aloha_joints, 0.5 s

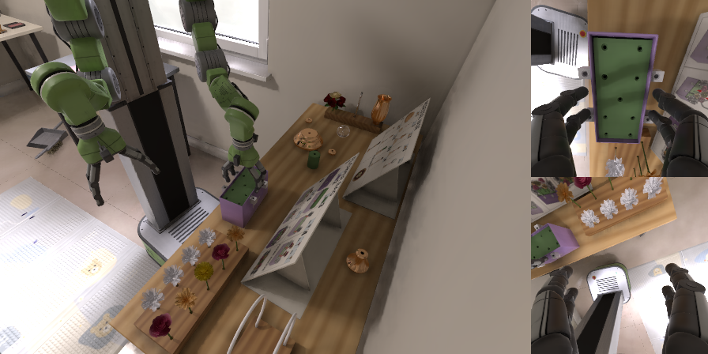R joints 33 -39 48 113 125 154 -171, 325 -306 1020, 18 8 -98, -21 -97 -12, 126, tips 18 -74 147, 18 74 147, -18 74 147, -18 -74 147. L joints -28 -1 31 65 142 116 3, 449 -4 869, 0 -1 -100, 97 23 0, 91, tips 18 54 147, 18 -52 147, -18 -52 147, -18 53 147. Torso joints 842. Base. Camera 906 -484 1535, -44 57 -70, 78 62 2
[-0.494, -0.025, 0.546, 1.131, 2.477, 2.021, 0.053, 0.72, 0.018, 0.054, 0.147, 0.018, -0.052, 0.147, -0.018, -0.052, 0.147, -0.018, 0.053, 0.147, 0.576, -0.678, 0.839, 1.965, 2.190, 2.689, -2.978, 1.00, 0.018, -0.074, 0.147, 0.018, 0.074, 0.147, -0.018, 0.074, 0.147, -0.018, -0.074, 0.147, 0.842, 0.000, 0.000, 0.000]

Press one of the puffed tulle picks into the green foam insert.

[-0.495, -0.039, 0.576, 1.144, 2.453, 2.065, 0.025, 0.76, 0.018, 0.056, 0.147, 0.018, -0.056, 0.147, -0.018, -0.055, 0.147, -0.018, 0.056, 0.147, 0.577, -0.678, 0.839, 1.965, 2.190, 2.689, -2.978, 1.00, 0.018, -0.074, 0.147, 0.018, 0.074, 0.147, -0.018, 0.074, 0.147, -0.018, -0.074, 0.147, 0.842, 0.000, 0.000, 0.000]
